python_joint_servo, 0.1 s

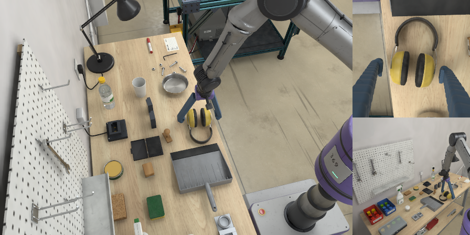R joints 33 55 107 -45 18 -73, 571 -461 45, -4 -23 -97, 99 -14 -1, 166. Torso joints 380. Camera 873 355 1270, -12 -56 -82, -97 23 -1
arm.servo_j([0.581, 0.954, 1.871, -0.781, 0.312, -1.268])
arm.gripper.move(0.166)
torso.move(0.380)

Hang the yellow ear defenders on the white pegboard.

arm.servo_j([0.582, 0.958, 1.873, -0.802, 0.305, -1.247])
